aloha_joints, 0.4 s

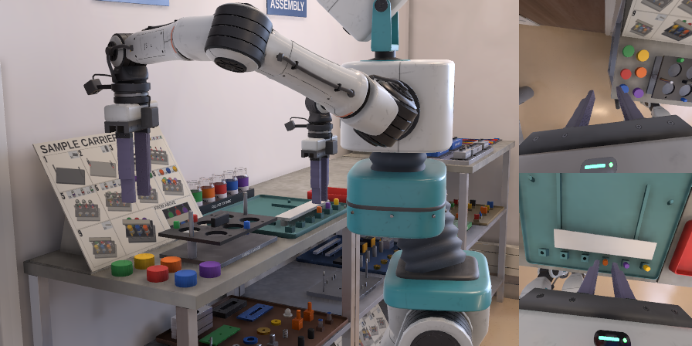R joints 92 96 -98 138 86 -86 58, 273 -364 59, 0 0 -100, -26 -96 0, 29. L joints 127 46 -123 89 115 -86 36, 494 290 197, 0 0 -100, 0 -100 0, 53. Torso joints 357. Base. Camera -61 1422 446, 27 -95 -17, -96 -27 -2
[2.211, 0.795, -2.147, 1.562, 2.008, -1.494, 0.622, 0.41, 1.614, 1.674, -1.712, 2.410, 1.496, -1.507, 1.006, 0.23, 0.357, 0.000, 0.000, 0.000]

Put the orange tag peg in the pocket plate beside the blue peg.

[2.210, 0.794, -2.147, 1.561, 2.008, -1.494, 0.622, 0.41, 1.592, 1.659, -1.729, 2.400, 1.469, -1.481, 1.005, 0.23, 0.357, 0.000, 0.000, 0.000]
